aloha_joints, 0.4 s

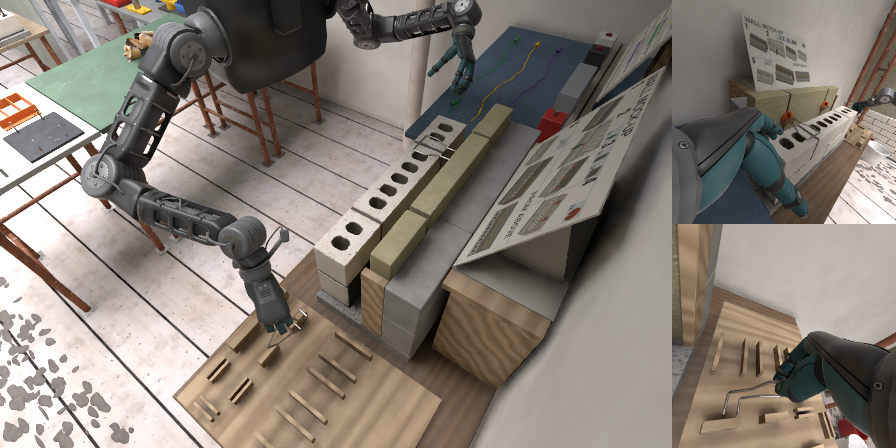R joints 6 58 -19 107 28 -63 50, 524 -417 883, 1 0 -100, 95 -32 1, 0, tips 16 41 124, 24 51 125, 6 49 125, -10 41 60. L joints -29 34 45 122 103 -86 -5, 323 370 1040, -13 -70 -70, -96 27 -9, 96, tips 15 12 123, 21 -106 124, 4 -106 125, -13 -107 122. Torso joints 400. Base. Camera 905 -542 1672, -50 39 -78, 67 74 -6
[-0.508, 0.599, 0.792, 2.126, 1.795, -1.493, -0.089, 1.00, 0.015, 0.012, 0.123, 0.021, -0.106, 0.124, 0.004, -0.106, 0.125, -0.013, -0.107, 0.122, 0.108, 1.012, -0.331, 1.868, 0.497, -1.105, 0.874, 0.00, 0.016, 0.041, 0.124, 0.024, 0.051, 0.125, 0.006, 0.049, 0.125, -0.010, 0.041, 0.060, 0.400, 0.000, 0.000, 0.000]

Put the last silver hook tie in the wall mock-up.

[-0.507, 0.599, 0.792, 2.125, 1.795, -1.493, -0.089, 1.00, 0.015, 0.012, 0.123, 0.021, -0.106, 0.124, 0.004, -0.106, 0.125, -0.013, -0.107, 0.122, 0.114, 0.932, -0.304, 1.868, 0.341, -1.313, 1.130, 0.00, 0.016, 0.044, 0.123, 0.024, 0.050, 0.125, 0.006, 0.047, 0.124, -0.010, 0.041, 0.060, 0.400, 0.000, 0.000, 0.000]
